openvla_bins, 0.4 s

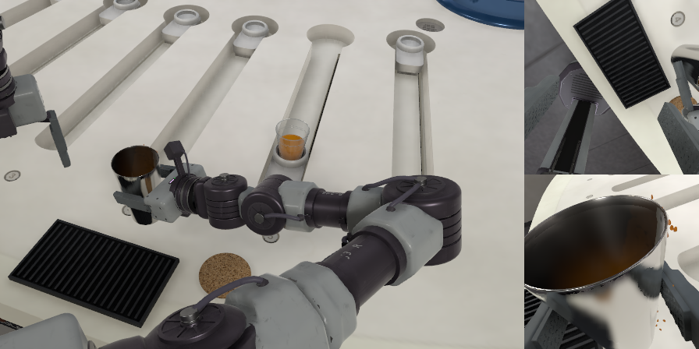R -238 16 908, -81 -12 58, 52 -60 61, 74. L -353 -10 720, -2 71 71, 91 -29 31, 104. Camera 797, 2 -70 -71

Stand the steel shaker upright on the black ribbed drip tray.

77 169 91 128 99 99 159 128 128 128 128 128 128 255
